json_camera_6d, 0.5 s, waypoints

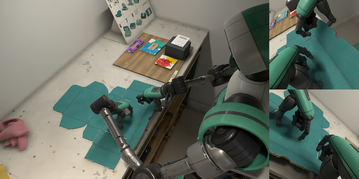R 63 84 1159, -11 68 72, -88 -40 25, 36, tips 16 10 108, 16 79 107, 6 43 74, -10 40 66, -21 39 59. L -39 145 1127, 15 77 63, -45 62 -65, 41, tips 13 -13 122, 15 -95 123, 6 -44 74, -10 -40 66, -21 -40 60. Base. Camera 906, 2 -72 -70
{"right": {"position": [0.063, 0.084, 1.159], "rotation": [-0.458, 0.612, -0.645, -0.882, -0.402, 0.245], "gripper": 0.036, "thumb": [0.016, 0.010, 0.108], "index": [0.016, 0.079, 0.107], "middle": [0.006, 0.043, 0.074], "ring": [-0.010, 0.040, 0.066], "little": [-0.021, 0.039, 0.059]}, "left": {"position": [-0.039, 0.145, 1.127], "rotation": [0.879, 0.186, -0.439, -0.453, 0.615, -0.645], "gripper": 0.041, "thumb": [0.013, -0.013, 0.122], "index": [0.015, -0.095, 0.123], "middle": [0.006, -0.044, 0.074], "ring": [-0.010, -0.040, 0.066], "little": [-0.021, -0.040, 0.060]}, "base": [0.000, 0.000, 0.000]}

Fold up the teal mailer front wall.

{"right": {"position": [0.030, 0.076, 1.172], "rotation": [-0.454, 0.619, -0.641, -0.865, -0.132, 0.485], "gripper": 0.030, "thumb": [0.015, 0.012, 0.104], "index": [0.016, 0.079, 0.107], "middle": [0.006, 0.043, 0.075], "ring": [-0.010, 0.040, 0.066], "little": [-0.021, 0.039, 0.059]}, "left": {"position": [-0.040, 0.157, 1.132], "rotation": [0.878, 0.175, -0.446, -0.451, 0.618, -0.645], "gripper": 0.051, "thumb": [0.015, 0.002, 0.122], "index": [0.015, -0.089, 0.124], "middle": [0.006, -0.044, 0.074], "ring": [-0.010, -0.040, 0.066], "little": [-0.021, -0.040, 0.060]}, "base": [0.000, 0.000, 0.001]}
